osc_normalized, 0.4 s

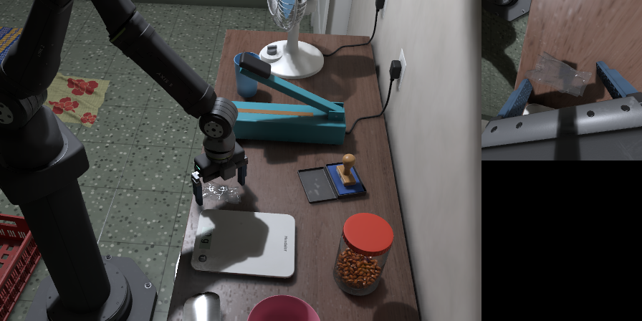R 425 291 832, 0 -1 -100, 11 99 -1, 110. Camera 1104 -221 1759, -55 46 -70, 64 77 0

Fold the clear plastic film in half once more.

[-0.002, -0.005, 0.103, 0.001, -0.005, -0.027, -1.00]
